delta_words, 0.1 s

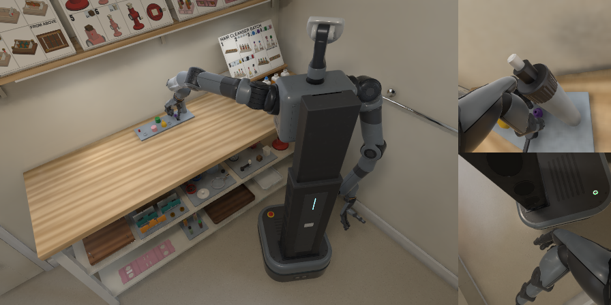R 605 1430 804, 46 46 -76, -54 82 17, 96, tips 17 -13 122, 29 106 123, 6 107 125, -18 107 121. L -415 1003 1379, 0 100 0, 97 0 -26, 30, tips 17 -23 124, 26 -70 125, 6 -70 125, -13 -40 67. Base. Camera 1896, -5 70 71, 100 8 0

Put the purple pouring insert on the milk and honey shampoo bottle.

R right 0t500500500 L right 0 close 2t500498500i500503500m500503500r500500500 B500500500
